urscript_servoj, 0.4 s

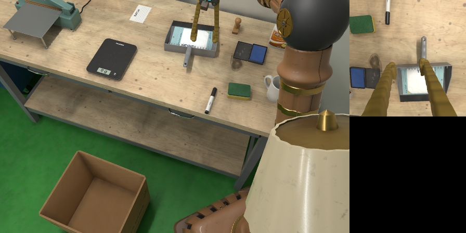R joints 10 18 99 -1 64 22, 779 -139 1063, -1 -1 -100, 53 85 -1, 66. Camera -21 390 1979, 47 -23 -86, -43 -90 0
servoj([0.1765, 0.3133, 1.7253, -0.0115, 1.1110, 0.3829])
rq_move(134)

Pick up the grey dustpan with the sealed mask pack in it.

servoj([0.1099, 0.3854, 1.7135, -0.0010, 1.0456, 0.5258])
rq_move(161)
